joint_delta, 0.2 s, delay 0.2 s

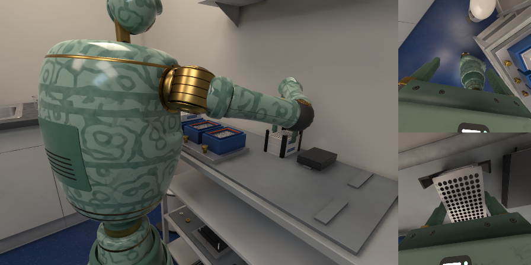R joints 75 48 -56 74 113 -124 84, 568 -386 78, 0 -1 -100, -36 -93 1, 81. L joints 134 75 -109 123 147 -121 106, 380 345 219, 0 0 -100, 29 -96 0, 110. Torso joints 305. Base. Camera -368 -533 400, 80 50 -33, 53 -85 1

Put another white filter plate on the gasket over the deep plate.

R541505486504548457533487 L500501500500500500500500 B500500500
